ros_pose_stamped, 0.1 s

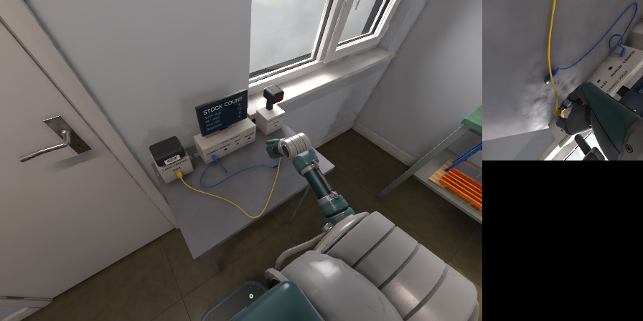R 476 -488 74, 43 -77 -46, 48 63 -61, 2, tips 14 34 124, 16 57 125, 7 45 63, -10 43 56, -22 41 51. Base. Head -33 52. Camera 114 -46 673, 52 -33 -79, -55 -84 0
pose: {position: {x: 0.4756, y: -0.4884, z: 0.0736}, orientation: {x: 0.129, y: 0.845, z: -0.410, w: 0.319}}
gripper: {position: 0.0017}
thumb: {thumb_x: 0.0142, thumb_y: 0.0342, thumb_z: 0.1240}
index: {index_x: 0.0162, index_y: 0.0569, index_z: 0.1253}
middle: {middle_x: 0.0067, middle_y: 0.0449, middle_z: 0.0628}
ring: {ring_x: -0.0101, ring_y: 0.0432, ring_z: 0.0555}
little: {little_x: -0.0219, little_y: 0.0415, little_z: 0.0509}
base: {forward: 0.0000, left: 0.0000, turn_left: 0.000}
head: {pan: -0.577, tilt: 0.906}

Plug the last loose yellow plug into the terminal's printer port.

pose: {position: {x: 0.4921, y: -0.4683, z: 0.0727}, orientation: {x: 0.056, y: 0.835, z: -0.451, w: 0.309}}
gripper: {position: 0.0000}
thumb: {thumb_x: 0.0162, thumb_y: 0.0482, thumb_z: 0.1190}
index: {index_x: 0.0182, index_y: 0.0439, index_z: 0.1203}
middle: {middle_x: 0.0067, middle_y: 0.0449, middle_z: 0.0626}
ring: {ring_x: -0.0103, ring_y: 0.0435, ring_z: 0.0553}
little: {little_x: -0.0212, little_y: 0.0407, little_z: 0.0510}
